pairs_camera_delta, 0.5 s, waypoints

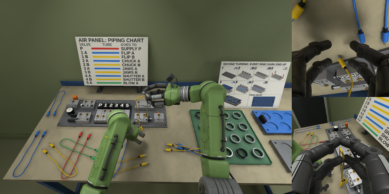R 4 -9 611, -88 1 47, 34 -67 66, 0, tips 19 -6 147, 18 7 147, -18 11 149, -18 -2 144. L -58 205 746, 17 45 88, -87 -35 34, 30, tips 18 23 147, 18 -23 146, -18 -23 146, -18 23 146. Base. Head 0 46. Camera 736, 0 -70 -72

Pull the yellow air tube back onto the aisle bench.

R: position x=+0 y=+0 z=+0 rotation rx=+0.0 ry=-0.1 rz=+0.1 thumb thumb_x=+0 thumb_y=+4 thumb_z=-2 index index_x=+0 index_y=-7 index_z=-3 middle middle_x=+0 middle_y=-11 middle_z=-5 ring ring_x=+0 ring_y=+2 ring_z=+0 | L: grip=+1 thumb thumb_x=+0 thumb_y=+0 thumb_z=+0 index index_x=+0 index_y=+0 index_z=+0 middle middle_x=+0 middle_y=+0 middle_z=+0 ring ring_x=+0 ring_y=+1 ring_z=+0 | base forward=+0 left=+0 turn_left=+0.0
